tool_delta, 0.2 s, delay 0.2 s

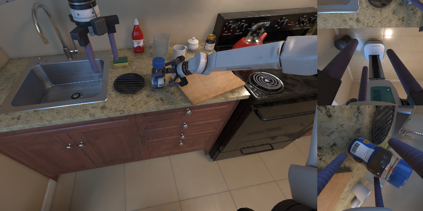R 23 510 650, -65 60 46, -74 -40 -54, 116. L -188 283 439, 0 100 -1, 92 0 38, 81. Camera 596, 0 76 65, 100 0 0

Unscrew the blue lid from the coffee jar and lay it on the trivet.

R500501513500499500460 L513548516500501519500
